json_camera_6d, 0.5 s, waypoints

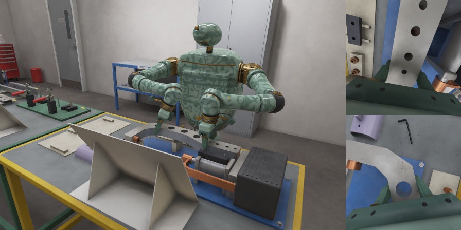R -82 72 1092, -41 84 35, 6 -36 93, 57. L 149 136 941, -1 93 36, -51 30 -80, 60. Base. Camera 545, 2 -93 -36
{"right": {"position": [-0.082, 0.072, 1.092], "rotation": [-0.908, -0.409, -0.093, 0.065, -0.357, 0.932], "gripper": 0.057}, "left": {"position": [0.149, 0.136, 0.941], "rotation": [0.858, 0.194, -0.476, -0.514, 0.305, -0.802], "gripper": 0.060}, "base": [0.000, 0.000, 0.000]}

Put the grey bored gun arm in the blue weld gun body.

{"right": {"position": [-0.080, 0.073, 1.095], "rotation": [-0.905, -0.416, -0.085, 0.073, -0.349, 0.934], "gripper": 0.047}, "left": {"position": [0.149, 0.137, 0.944], "rotation": [0.857, 0.197, -0.475, -0.514, 0.297, -0.804], "gripper": 0.050}, "base": [0.000, 0.000, 0.000]}
